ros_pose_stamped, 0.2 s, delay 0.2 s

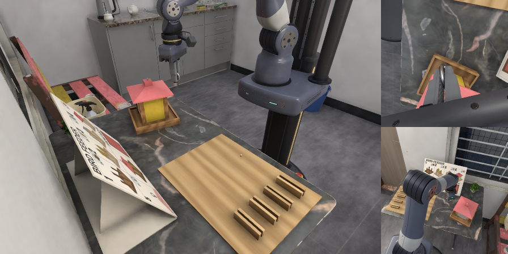R 456 -158 233, 0 0 -100, 93 38 0, 5. Base. Camera 925 450 545, -54 -62 -57, -74 68 -4
pose: {position: {x: 0.4557, y: -0.1576, z: 0.2335}, orientation: {x: -0.558, y: -0.830, z: 0.000, w: 0.001}}
gripper: {position: 0.0054}
base: {forward: 0.0000, left: 0.0000, turn_left: 0.000}

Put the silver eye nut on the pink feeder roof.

pose: {position: {x: 0.4709, y: -0.2526, z: 0.2565}, orientation: {x: -0.504, y: -0.864, z: -0.001, w: -0.002}}
gripper: {position: 0.0004}
